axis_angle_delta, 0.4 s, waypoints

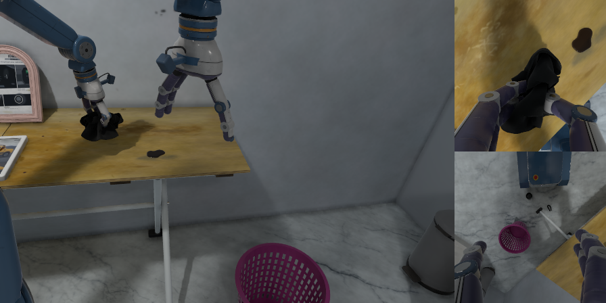R 496 -159 1067, 0 0 -100, 0 100 0, 126, tips 0 -75 146, 12 74 147, -12 74 147. L 634 297 858, 17 -2 -99, -14 -99 -1, 4, tips 0 15 142, 12 -6 146, -12 -5 143. Camera 89 -451 1316, 75 40 -53, 52 -85 10

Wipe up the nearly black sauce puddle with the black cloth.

right position: 0.0 0.0 0.0; rotation: 0.24 -0.41 0.88 0.1
left position: 3.9 -2.0 -0.5; rotation: -0.23 -0.92 0.30 4.1; gripper: 0.0; thumb: 0.0 -2.7 -1.5; index: 0.0 2.6 -1.5; middle: 0.0 1.6 -0.9
